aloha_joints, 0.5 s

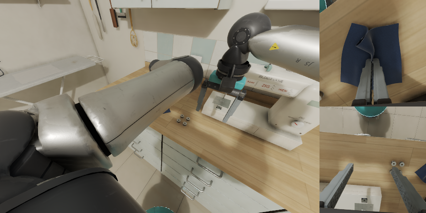R joints 96 9 -83 85 -85 98 -103, 397 57 1038, 0 0 -100, 0 100 0, 80. L joints 90 -12 110 71 83 71 97, 470 345 874, 0 0 -100, 43 91 0, 2. Torso joints 252. Camera 78 48 1308, 60 43 -67, 58 -81 0
[1.573, -0.210, 1.920, 1.240, 1.453, 1.246, 1.692, 0.03, 1.671, 0.155, -1.455, 1.490, -1.482, 1.708, -1.794, 1.00, 0.252]

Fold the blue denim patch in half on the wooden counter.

[1.739, -0.166, 2.139, 1.283, 1.223, 1.117, 1.679, 0.00, 1.673, 0.156, -1.456, 1.491, -1.480, 1.708, -1.794, 1.00, 0.251]
